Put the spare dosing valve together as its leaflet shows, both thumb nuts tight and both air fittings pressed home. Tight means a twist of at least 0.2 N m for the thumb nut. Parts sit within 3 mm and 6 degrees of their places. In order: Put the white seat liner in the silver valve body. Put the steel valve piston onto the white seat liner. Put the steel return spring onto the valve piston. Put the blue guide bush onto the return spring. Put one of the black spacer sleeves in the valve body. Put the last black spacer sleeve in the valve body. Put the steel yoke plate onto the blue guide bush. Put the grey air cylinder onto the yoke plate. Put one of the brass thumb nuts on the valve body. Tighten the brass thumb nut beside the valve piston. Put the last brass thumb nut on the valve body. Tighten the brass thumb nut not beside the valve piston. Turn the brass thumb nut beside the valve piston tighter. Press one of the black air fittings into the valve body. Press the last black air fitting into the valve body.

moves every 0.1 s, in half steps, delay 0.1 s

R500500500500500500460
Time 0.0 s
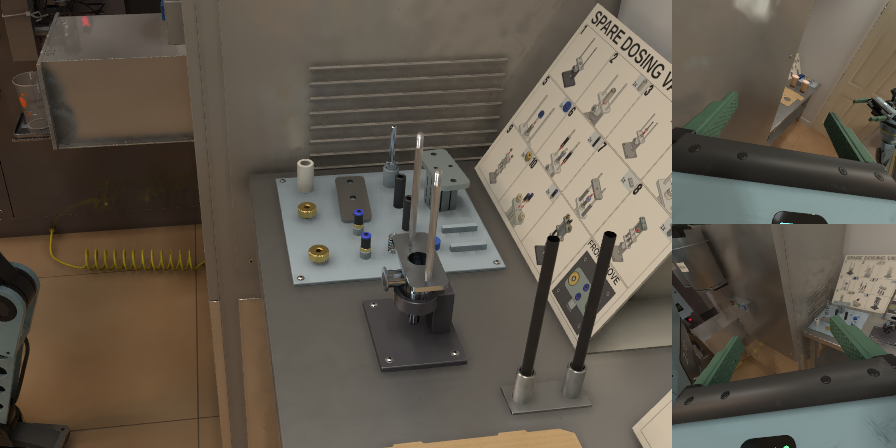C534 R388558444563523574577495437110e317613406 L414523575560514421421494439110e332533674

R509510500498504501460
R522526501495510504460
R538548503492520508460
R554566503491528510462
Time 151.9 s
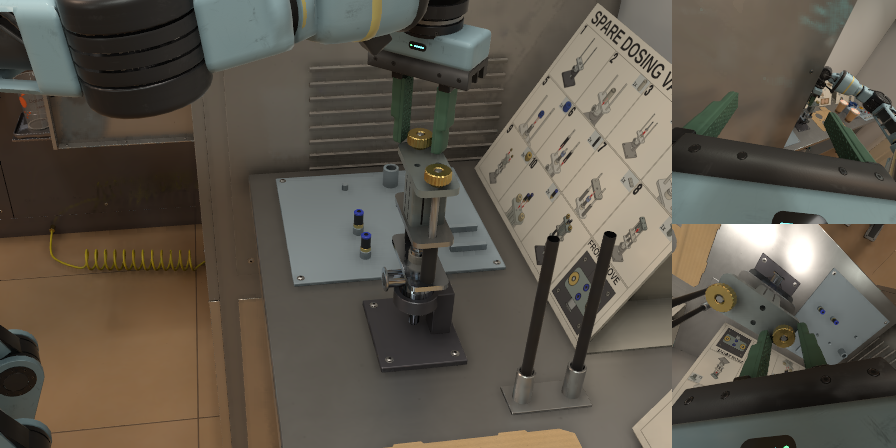C534 R524602442501600501413500549034e464554393 L418523558590514459460494409110e298533606

R500500500500396500500
R500500500500392500500
R500500500500392500500
R500500500501392502500e498496501
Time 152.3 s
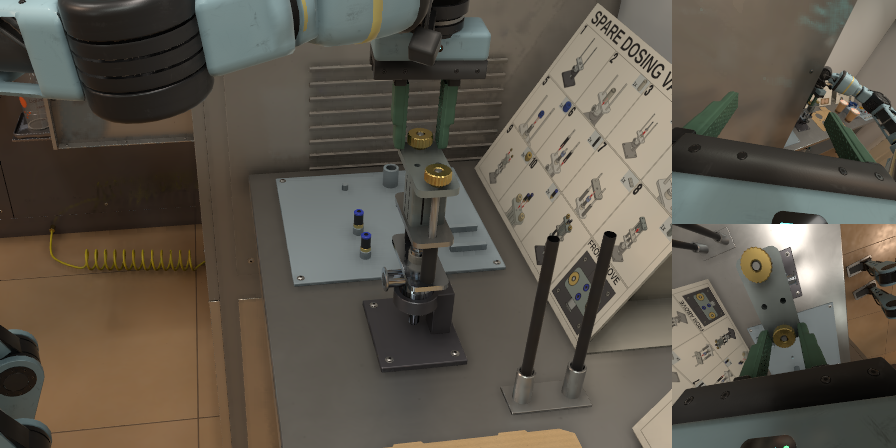C534 R524602442500600501403500475034e464555393 L418523558590514459460494409110e298533606

R500500500501392502500
R500498500502392499500
R498500501502392499500
R500500500500392500500
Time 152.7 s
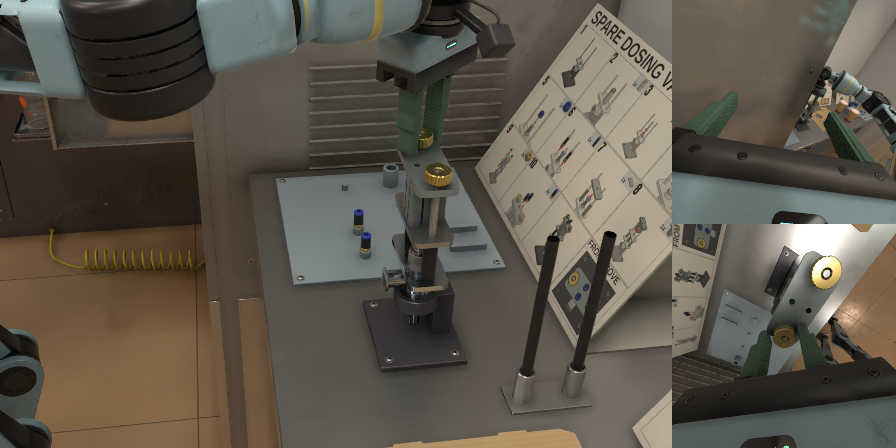C534 R523602442500600501452500412034e464555393 L418523558590514459460494409110e297533606

R500502500500392500500
R500502500501392502500
R500500500501392502500
R500498500502392499500e500494500
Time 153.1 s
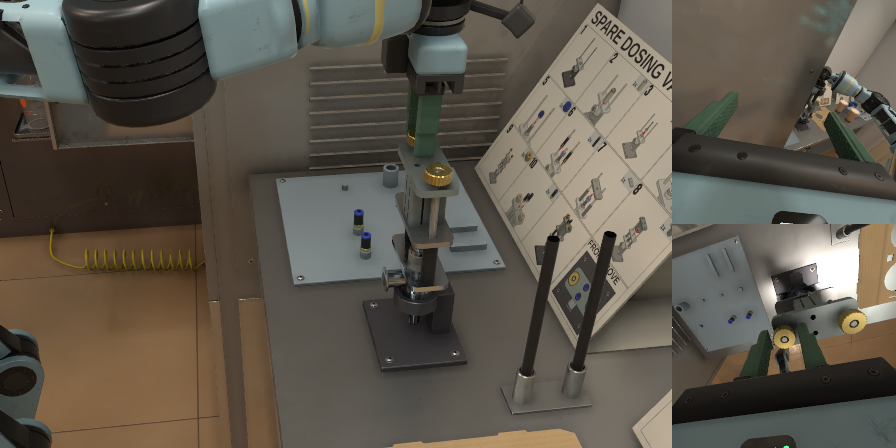C534 R523602442499600500531500405034e465556394 L418523558590514459460494409110e297533606

R500500500502394499500
R499498498500392500500
R500502500500390500500
R500500500501392502500
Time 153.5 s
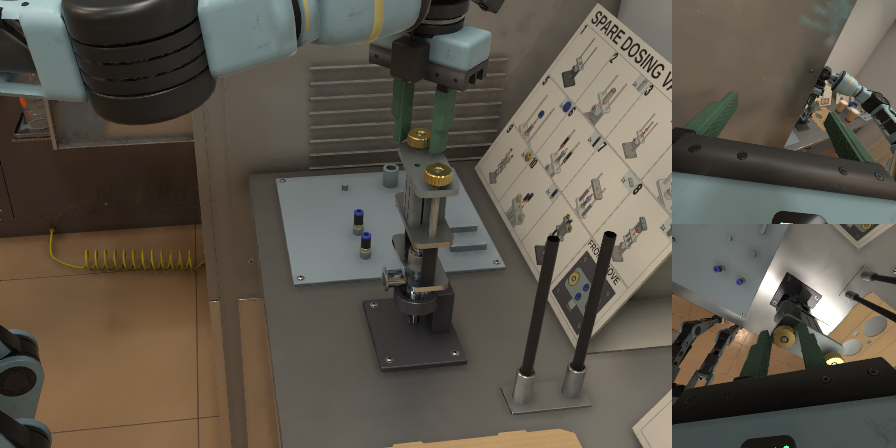C534 R523602442500600499590500457034e464556393 L418523558590514459460494409110e297533606

R500500500501392502500
R500500500503392501500
R500500500502392499500
R502500499500392500500e500494500
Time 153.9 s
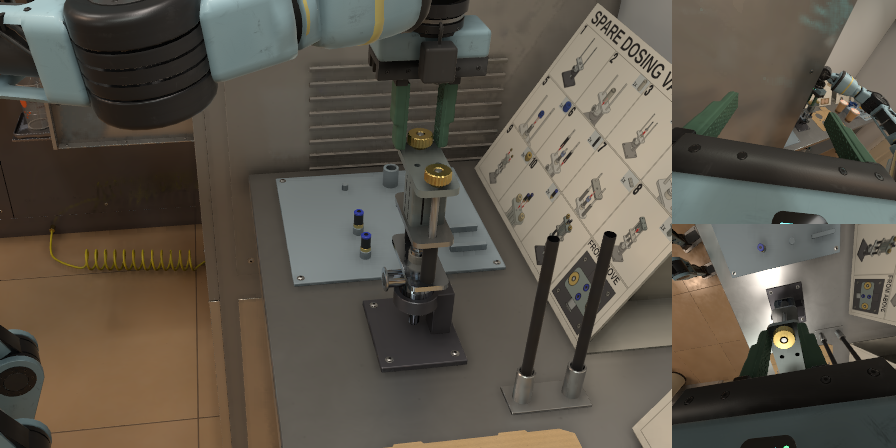C534 R523602442500600499593500536034e464557393 L418523558590514459460494409110e297533606

R502500499500392500500
R500500500501392502500
R500500500501392502500
R500500500500400500500
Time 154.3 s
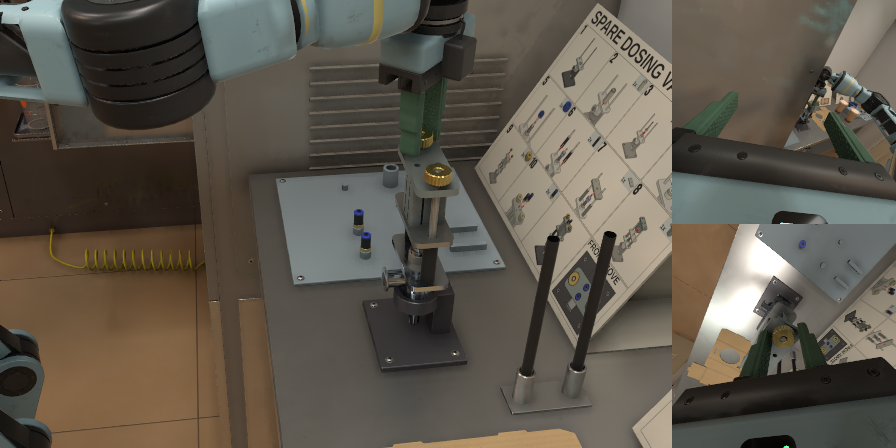C534 R523602442500600499538500592034e464557393 L418523558590514459460494409110e297533606

R500500500500438500500
R500500500500478500500
R501500502500496500500
hold
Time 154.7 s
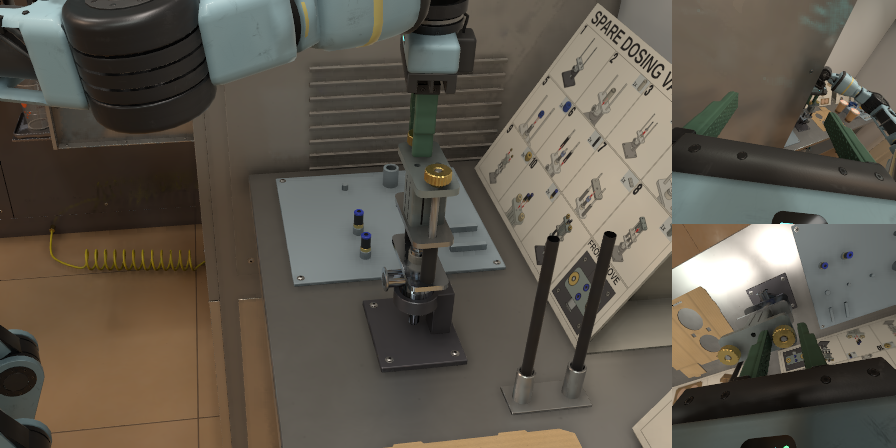C534 R524602442501600499501501600034e464557393 L418523558590514459460494409110e297533606

R500500500
R499500498500500500466
hold
R500500500
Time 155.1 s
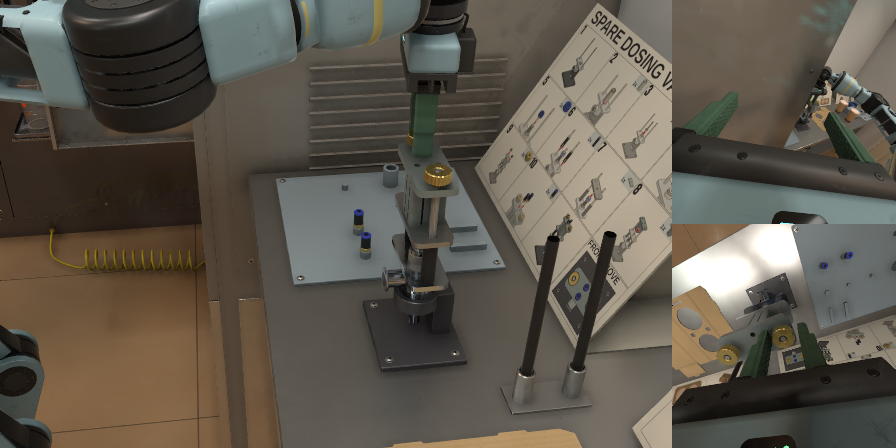C534 R524602441501600499501501600026e464557393 L418523558590514459460494409110e297533606

hold
R500500500500508500500
R500500500500546500500
R500500500500586500500
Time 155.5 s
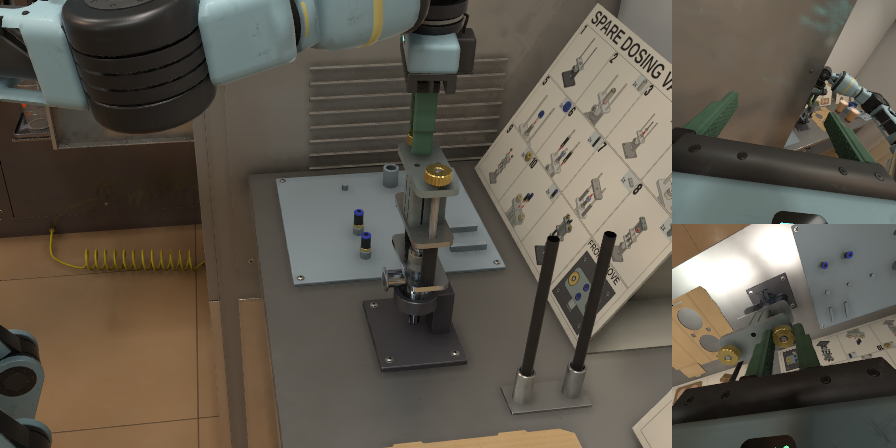C534 R524602441501600499507500600025e464557393 L418523558590514459460494409110e297533606

R500500500500604500500e501492502
R500500500500608500500
R501500502497608499500
R501500502497606499500
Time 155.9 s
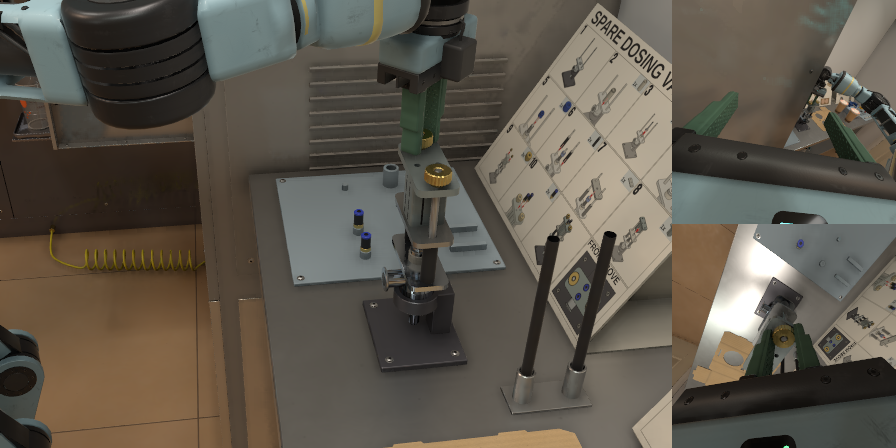C534 R524602441500600500575500566025e464556393 L418523558590514459460494409110e298533606

R501500502500608500500
R501500502500608500500
R501500502499608498500
R501498502497608499500
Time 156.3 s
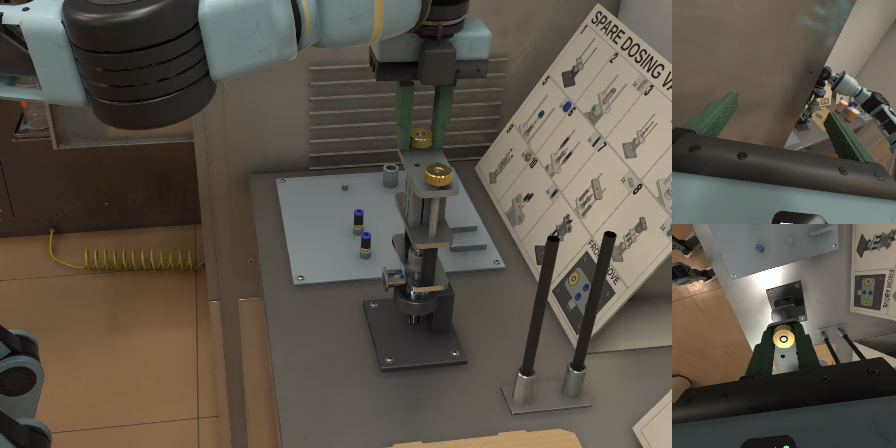C534 R523602441500600499600500492025e464557393 L418523558590514459460494409110e298533606

R501498502500608500500e501492502
R501498502500608500500
R501498502499608498500
R501498502499608498500
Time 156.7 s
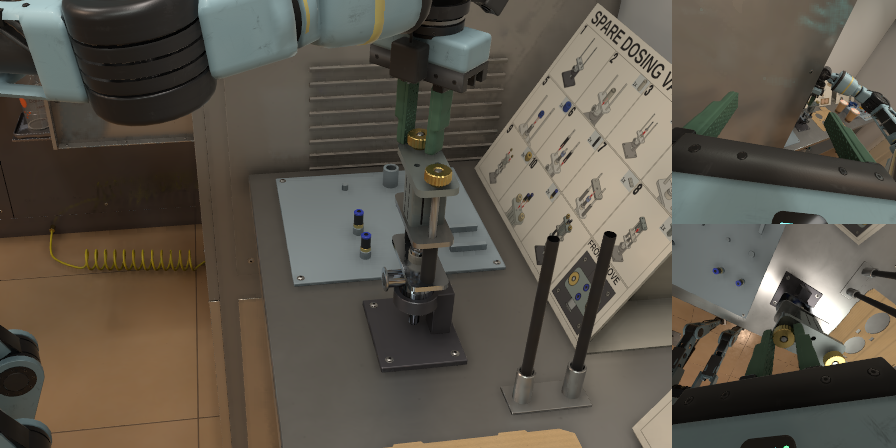C534 R523602441499600500563500422025e464556393 L418523558590514459460494409110e298533606

R501498502499608498500
R501498502500608500500
R501498502500610500500e501492502
R501498502498612501500
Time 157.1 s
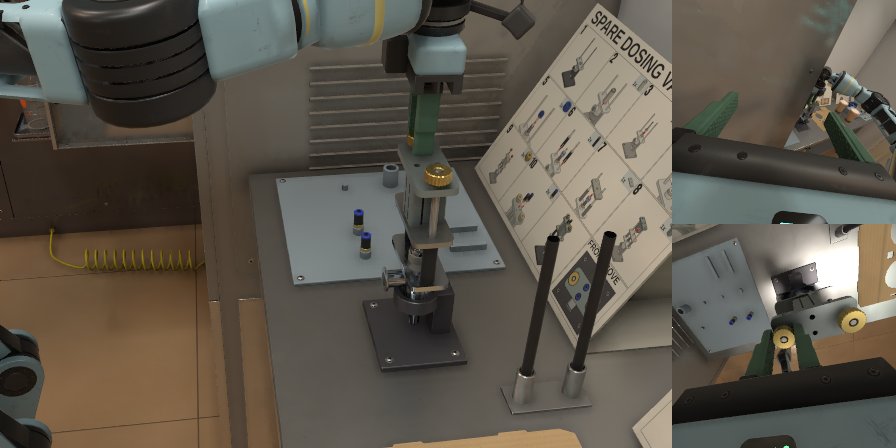C534 R523602441499600501488501401025e464555393 L418523558590514459460494409110e297533606

R499498503497610499500
R499498503499612498500
R501498502500610500500
R501500502500610500500
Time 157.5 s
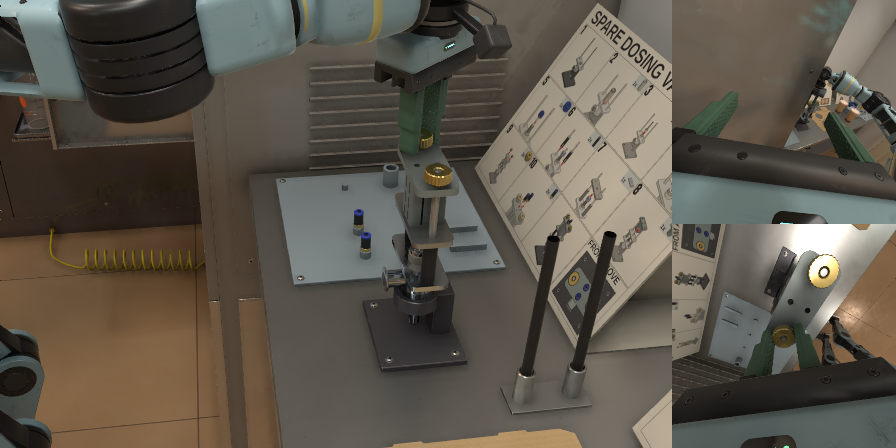C534 R523602442500600501420500440026e464555393 L418523558590514459460494409110e297533606

R500500500500612500500
R502500499500602500500e500492500
R502500499498566501500
hold
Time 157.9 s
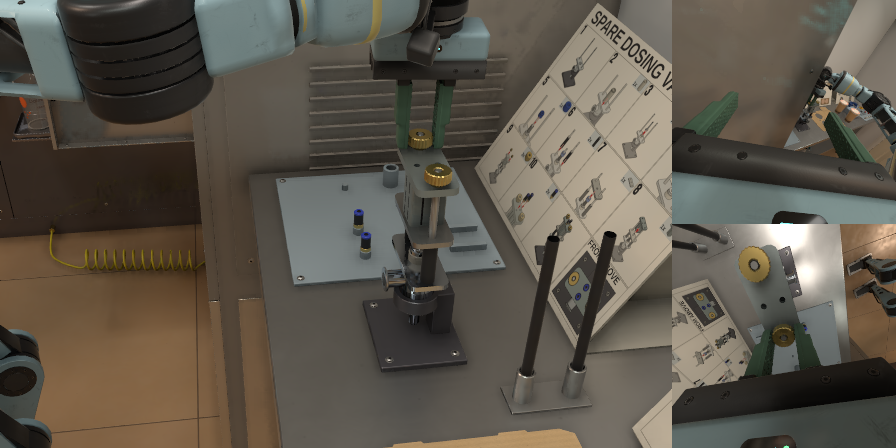C534 R523602442500600501401500510026e464554393 L418523558590514459460494409110e298533606

hold
hold
R500500500500516500500
R500500500500528500500
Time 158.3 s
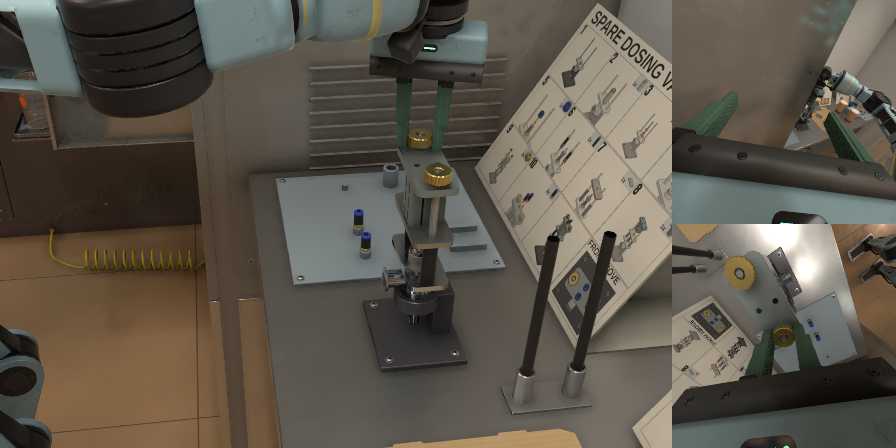C534 R523602442500600501401500517026e464554393 L418523558590514459460494409110e297533606

R500500500500520500500
R500500500500508500500
hold
hold
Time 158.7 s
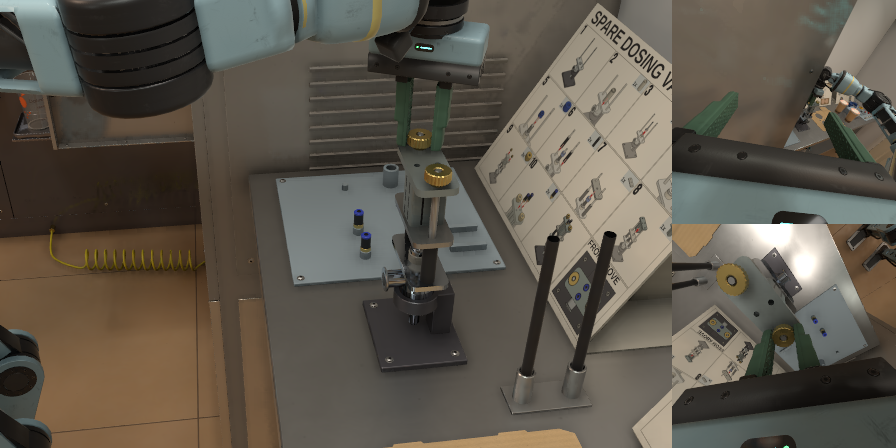C534 R524602442501600501404500529025e464554393 L418523558590514459460494409110e298533606

R499500498500500500517
hold
hold
hold
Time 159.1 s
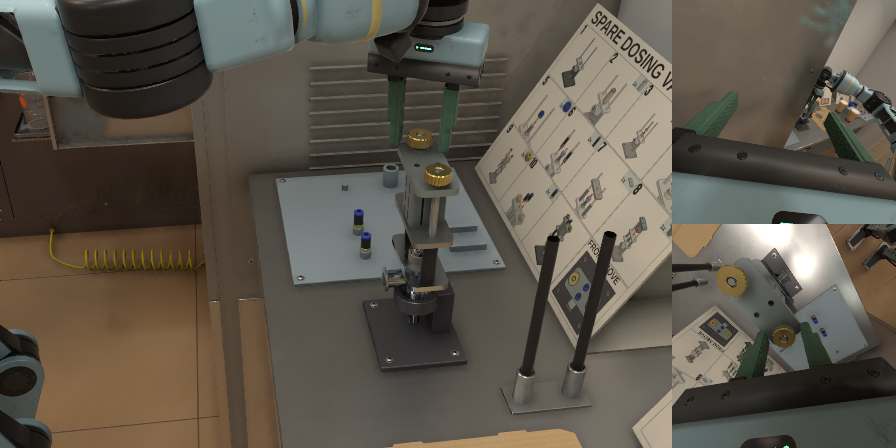C534 R523602442501600501404500529042e464554393 L418523558590514459460494409110e298533606

R501498502500490500500
R501492502500472500500
R500486500500448500500
R500482500500422500500
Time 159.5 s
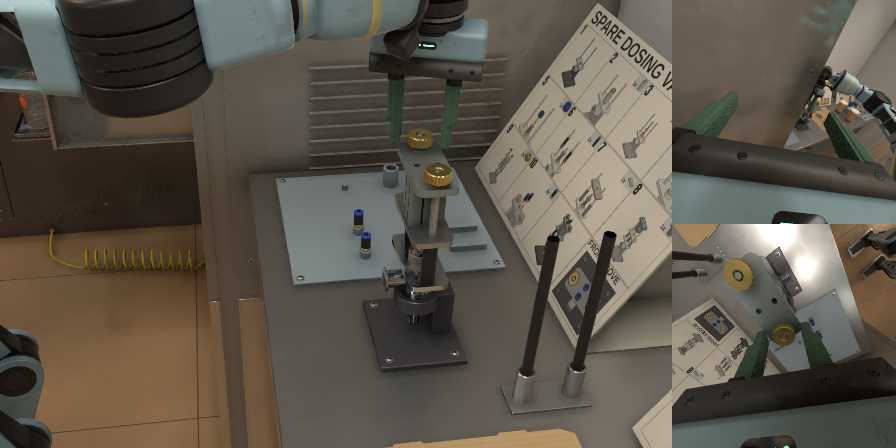C534 R524600442500600501400500508042e464554393 L418523558590514459460494409110e298533606

R499480498501408502500
R501480497501402502500
R502482490500398500500
R503486481502400499500
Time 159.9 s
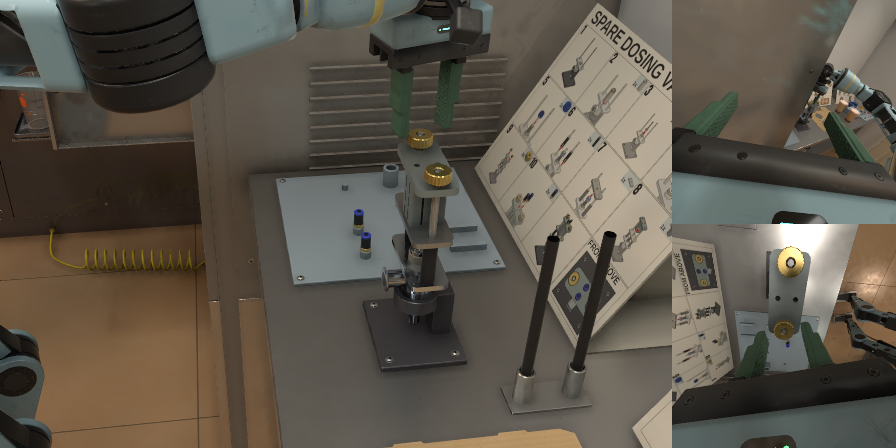C534 R524596441500600500420500439042e464553393 L418523558590514459460494409110e297533606

R502492471502400499500e494494485
R504498463500398500500
R506500458500398500500
R508502457501398502500
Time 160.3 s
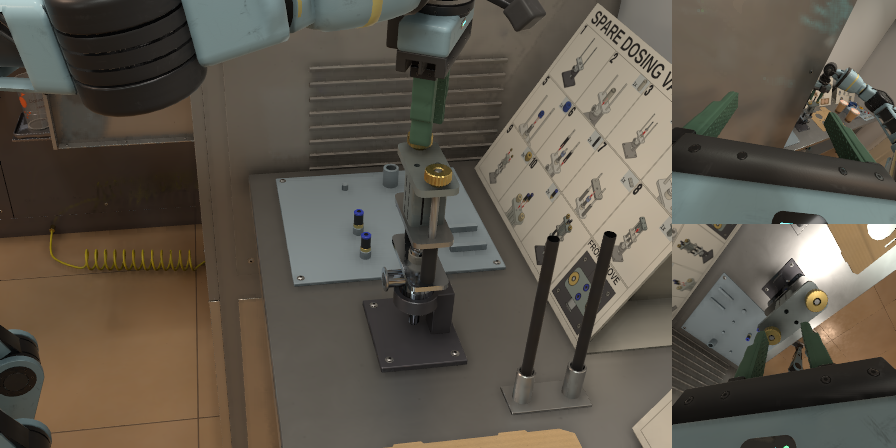C534 R525595433499600500484500401042e462553390 L418523558590514459460494409110e297533606

R507500460501400502500
R507500460500398500500
R505504465502398499500
R501508473502398499500
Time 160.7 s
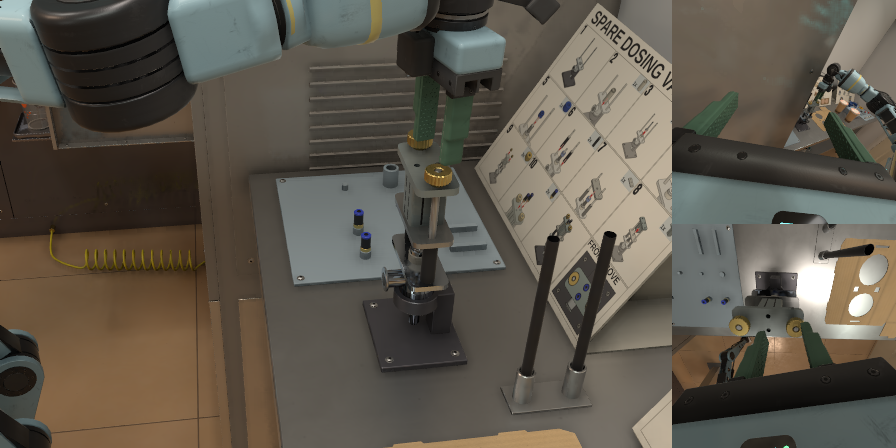C534 R526596425499600500556500417042e461554387 L418523558590514459460494409110e297533606

R501514482500398500500
R501518493500398500500e498502494
R502520499500400500500e498504496
R500518500500404500500e498506496
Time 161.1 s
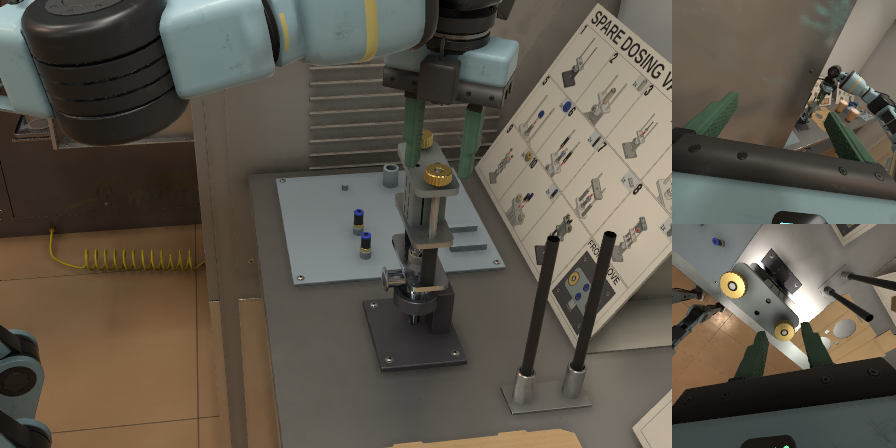C534 R526599423500600499598500479042e460556385 L418523558590514459460494409110e298533606

R500516500501418502500e497504497
R500514500501440502500
R500510500500464500500
R500504500500484500500
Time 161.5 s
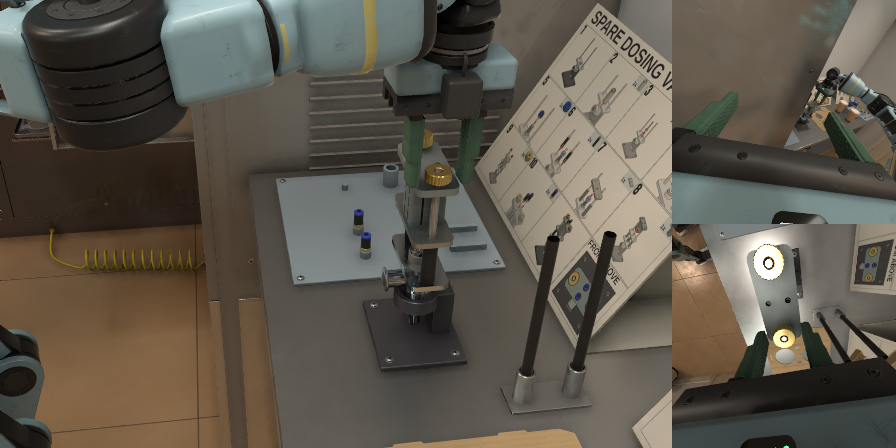C534 R526602423500600499597500525042e460556385 L418523558590514459460494409110e297533606

R500500500
hold
hold
R500500500500500500460
R500500500500500500460
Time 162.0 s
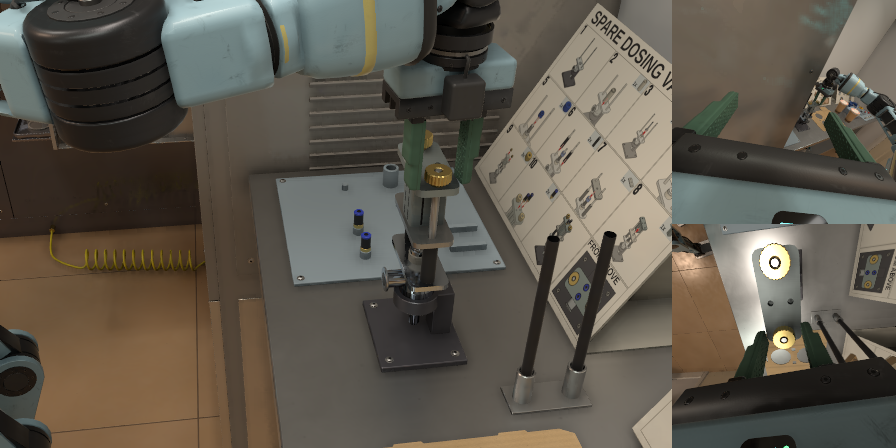C534 R526602423500600499596501527041e460556385 L418523558590514459460494409110e297533606

R500500500500500500466
hold
R500500500500526500500
R500500500500570500500
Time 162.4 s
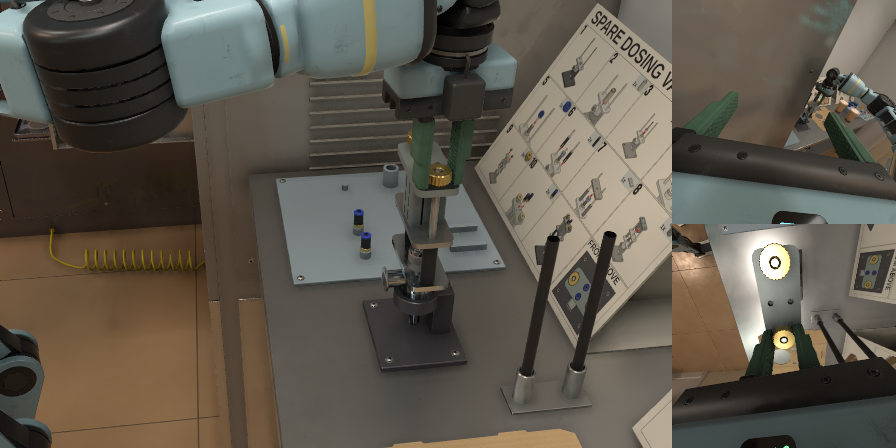C534 R526602423500600499597501525025e460556385 L418523558590514459460494409110e297533606

R500500500499600498500
R500500500499608498500
R500500500499610498500
R500500500499612498500
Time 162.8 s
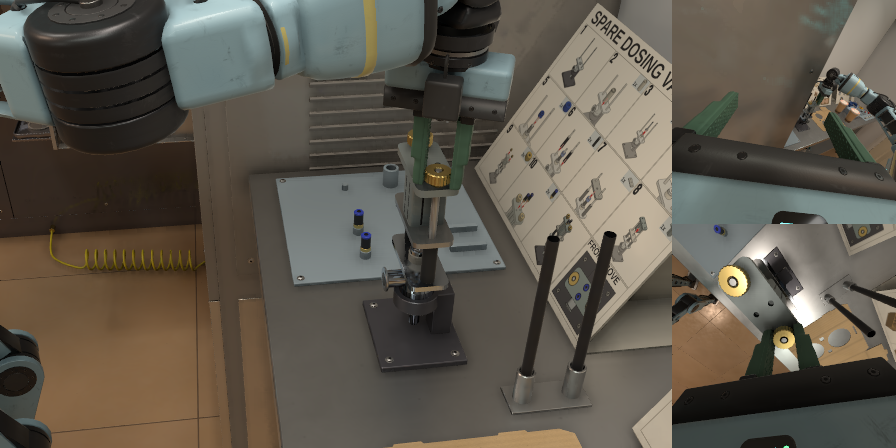C534 R526602423500600500589500455025e460557385 L418523558590514459460494409110e297533606

R500500500500612500500e500494500
R500500500500612500500
R500500500499612498500
R500500500499612498500
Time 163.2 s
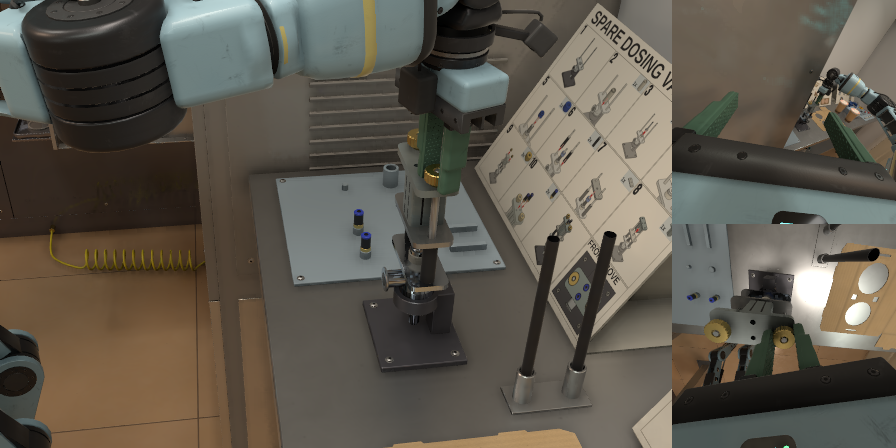C534 R526602423500600500527500404025e460556384 L418523558590514459460494409110e297533606

R500500500500614500500
R500500500500614500500
R501500502500614500500e497492499
R501500502500614500500
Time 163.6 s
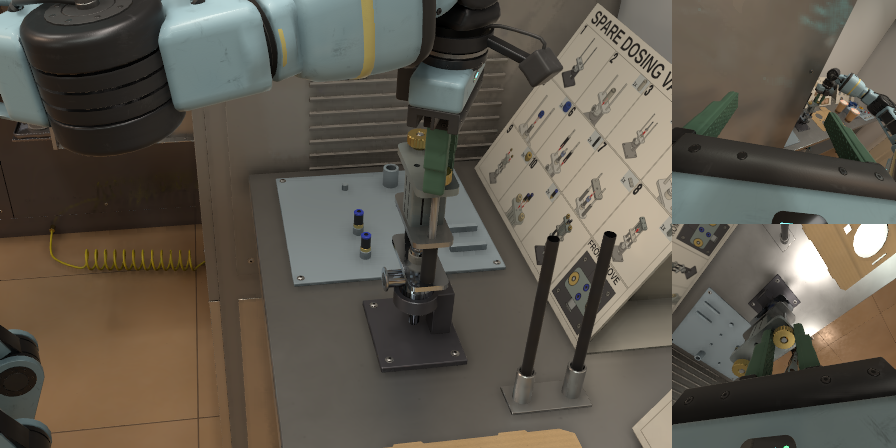C534 R526602423501600500448501415025e460556384 L418523558590514459460494409110e297533606

R501500502500614500500
R501500502499614498500
R501500502499612498500
R500500500500614500500
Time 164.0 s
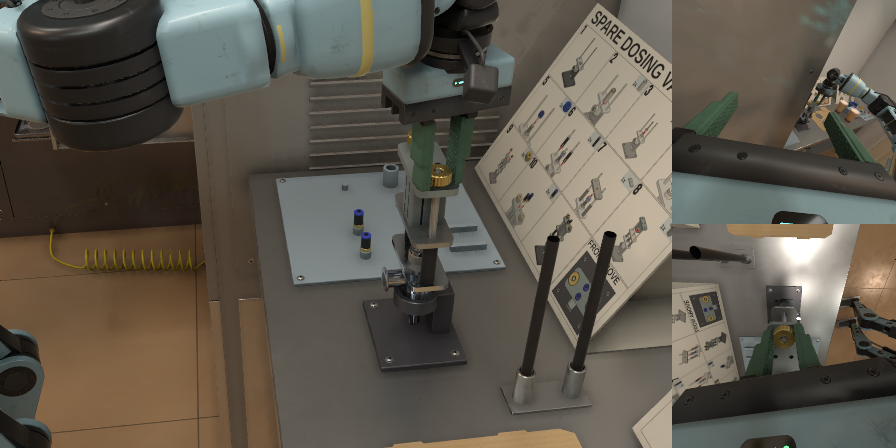C534 R526602423501600500402501481026e459556384 L418523558590514459460494409110e297533606

R502500499500590500500
R500500500500542500500
hold
R500500500500504500500
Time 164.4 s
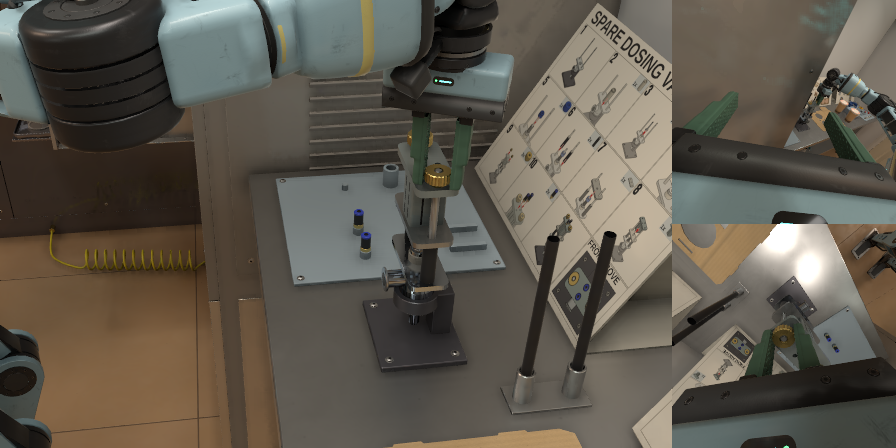C534 R526602423501600500405501530025e460556384 L418523558590514459460494409110e297533606

hold
R500500500500512500500
R500500500500526500500
R500500500500526500500
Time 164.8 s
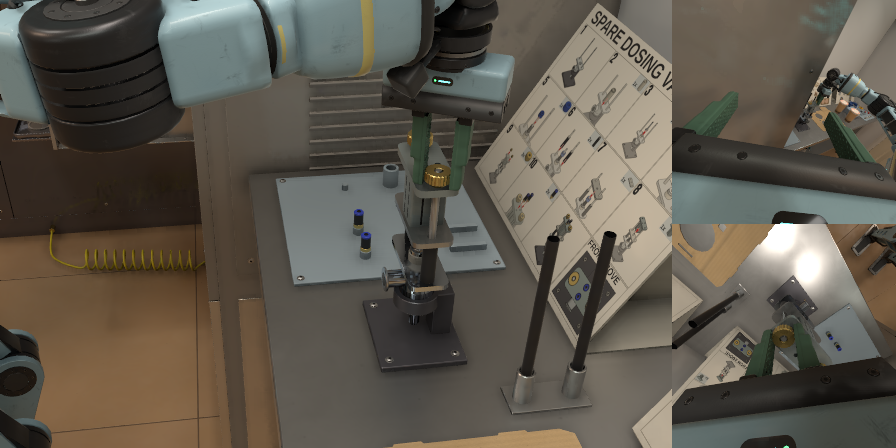C534 R526602423501600500407501538025e460556384 L418523558590514459460494409110e297533606

R500500500500514500500
hold
hold
R499500498500518500500
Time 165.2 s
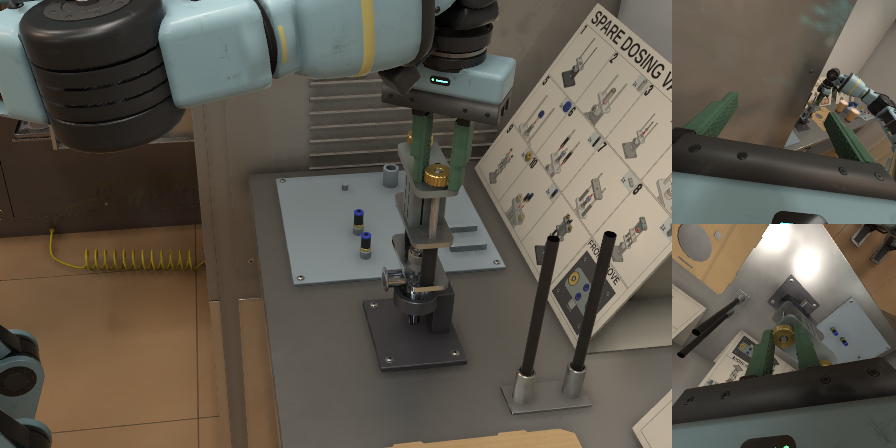C534 R526602423501600500409501542025e460556384 L418523558590514459460494409110e297533606

R499500498499530498500
R499500498499524498500
R500500500
hold
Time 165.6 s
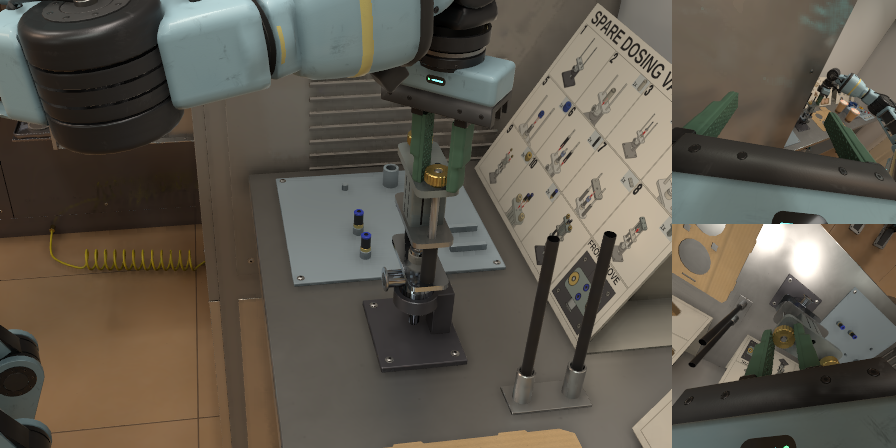C534 R526602423502600499416502554026e459556384 L418523558590514459460494409110e297533606

hold
R500500500500502500510
R500500500500502500508
hold
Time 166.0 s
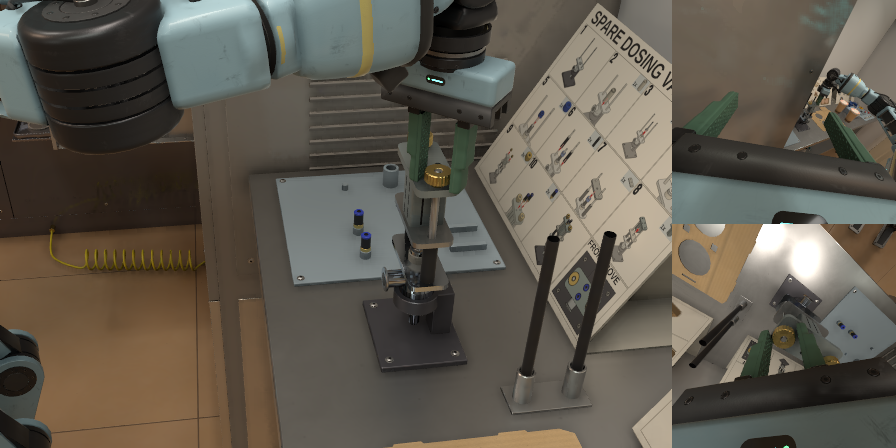C534 R526602423501600500416501555034e460556384 L418523558590514459460494409110e297533606

hold
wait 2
R500478500
R499458503500498500500
R494454516497484503500
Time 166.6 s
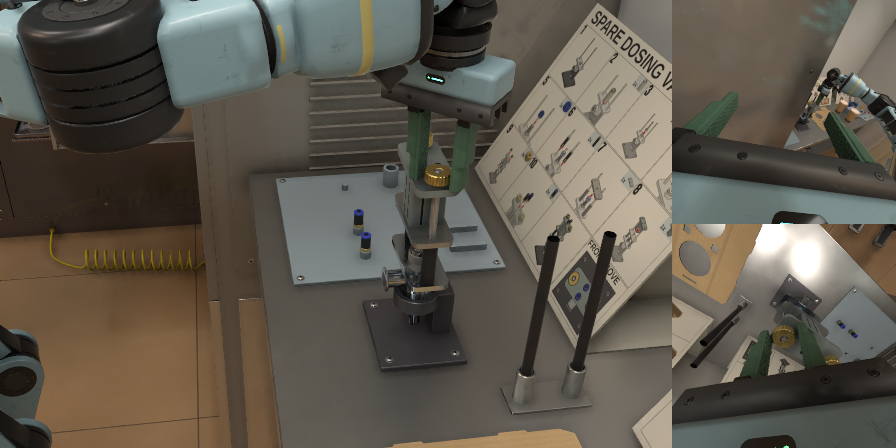C534 R526599423502600500417502555034e460555384 L418523558590514459460494409110e297533606

R488464532492468506500e509474526
R483480542487458506500
R479496548487452506500
R478504549486448504500
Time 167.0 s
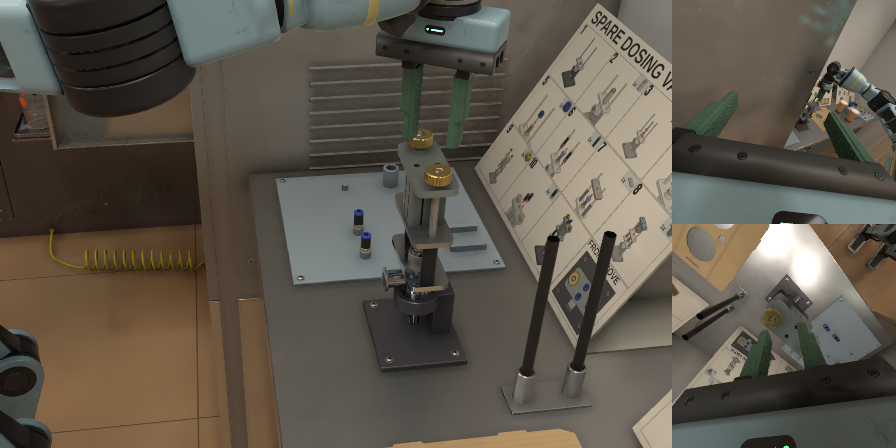C534 R523593430499600493406502533034e462551390 L418523558590514459460494409110e297533606

R479504548484448503500
R482504549486450502500
R483504551486450502500
R482504549484448498500
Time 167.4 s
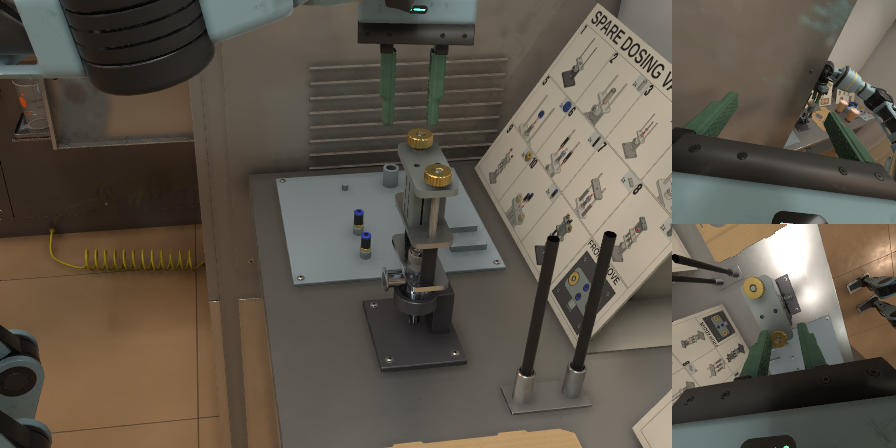C534 R519594441502598482400501494034e465550397 L418523558590514459460494409110e297533606

R484504548485448496500
R485504550487448495500
R485502550487450495500
R484502553487450495500
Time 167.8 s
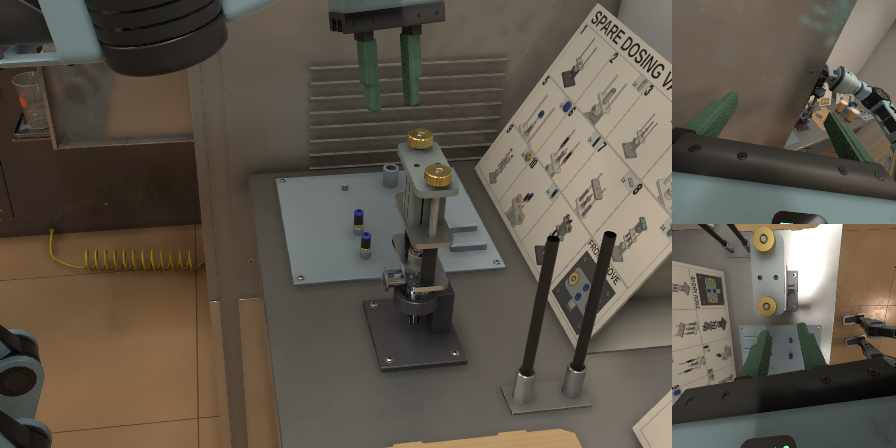C534 R515595452514595474410501456034e466549402 L418523558590514459460494409110e297533606

R486504552488450492500e502486521
R488514549489448490500
R490528542491448489500
R496556530492450491500
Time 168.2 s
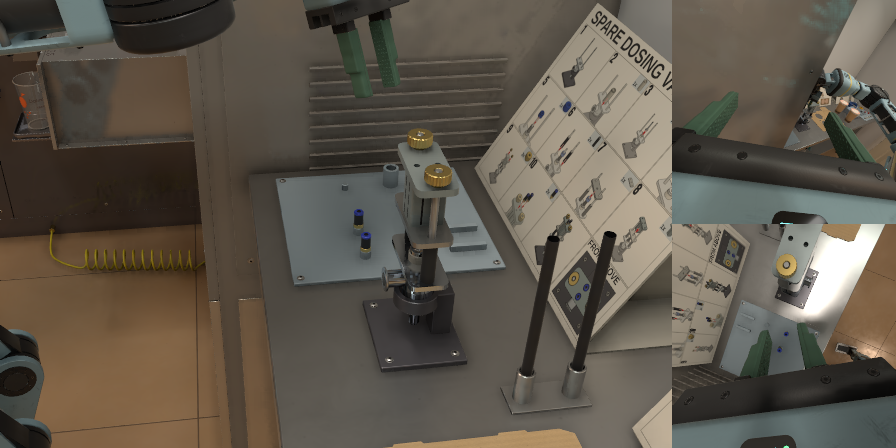C534 R512597462531591474434501425034e467548405 L418523558590514459460494409110e297533606

R502576519493450488500
R502592510494452487500
R502600506494452487500
R504604505497452488500e497544473
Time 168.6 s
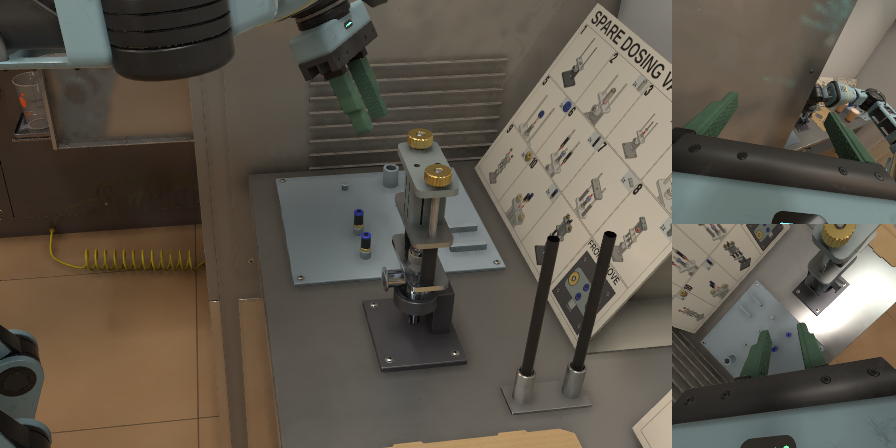C534 R513614466548586483466501406034e467557401 L418523558590514459460494409110e297533606

R504602505499454487500e495542474
R502600506501454487500e493546475
R502590506501458487500e491544475
R502572504500468491500e493536483
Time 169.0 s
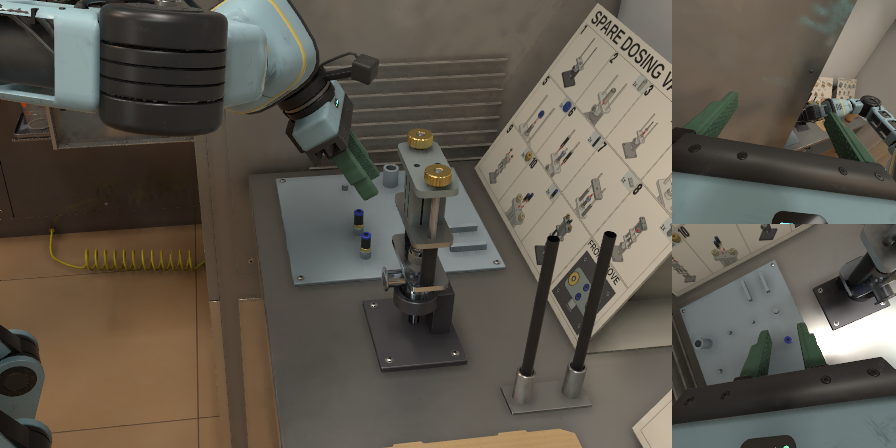C534 R513636468559581500500501400034e466566396 L418523558590514459460494409110e298533606

R502548504501478493500e494524485
R503524501502488495500e496512495
hold
hold
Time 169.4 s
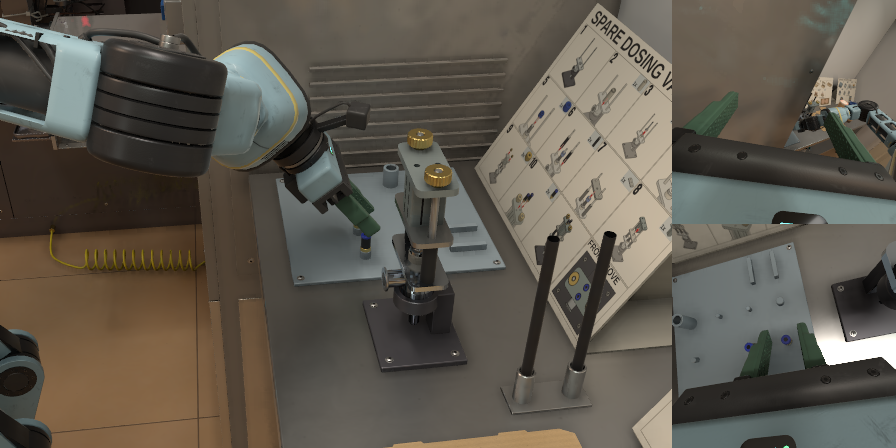C534 R514645468562578509514501401034e465569395 L418523558590514459460494409110e297533606

hold
R498512501500500500496
R497522503
R497526503499500498500
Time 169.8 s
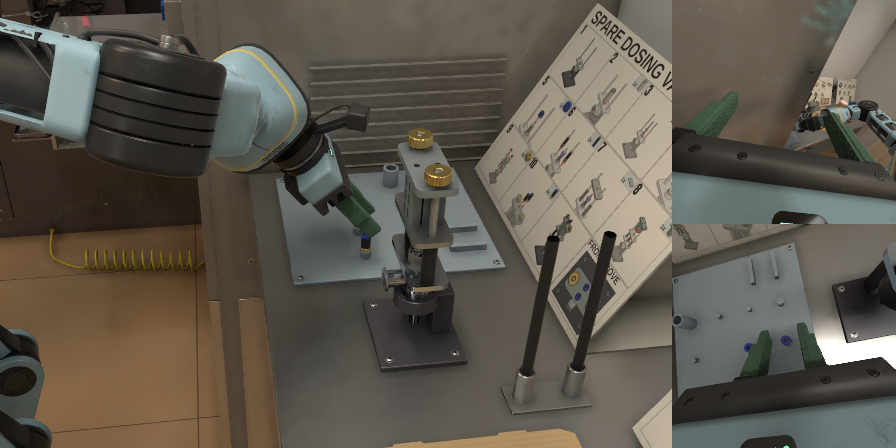C534 R513647468562578509514501401030e465571395 L418523558590514459460494409110e297533606

R500524500
R499526498
R500522500
R500512500
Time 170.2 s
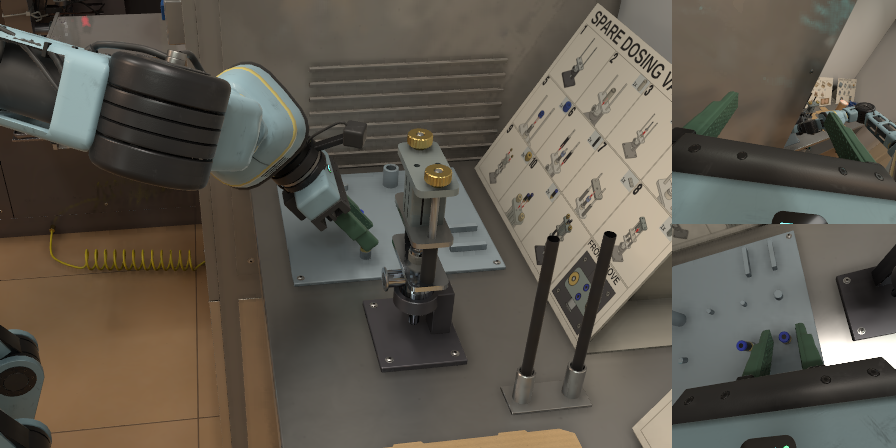C534 R513652469562578509514500401030e465574397 L418523558590514459460494409110e297533606

R500504500
hold
hold
R500500500500500500470
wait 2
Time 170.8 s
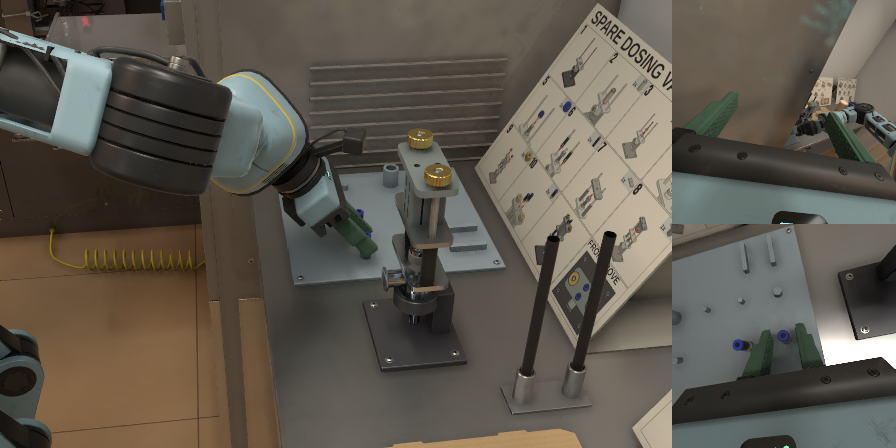C534 R513653469562578509514500401021e465574397 L418523558590514459460494409110e297533606

hold
hold
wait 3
R500482500
R500462496
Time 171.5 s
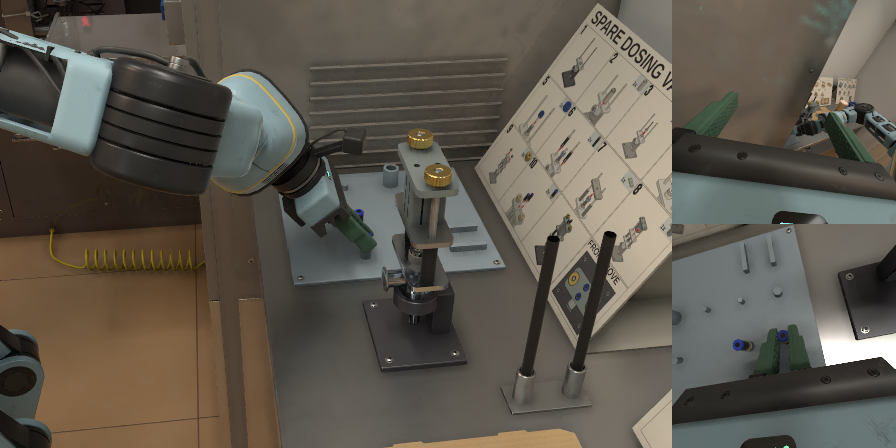C534 R513653469562578509514500401012e465574396 L418523558590514459460494409110e297533606

R498446481e493464473
R496436465
R495424454
R494420446
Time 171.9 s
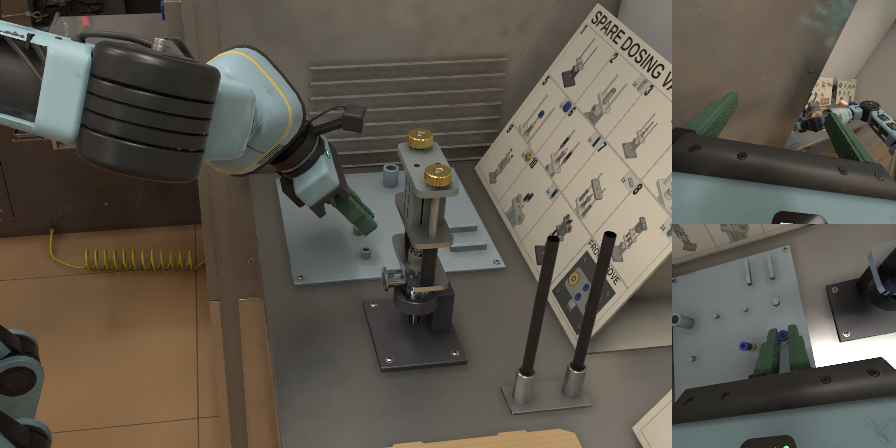C534 R513640463563577509514500401012e462566387 L418523558590514459460494409110e297533606

R493416444
R493416444e459462441
R494416446
R494416446
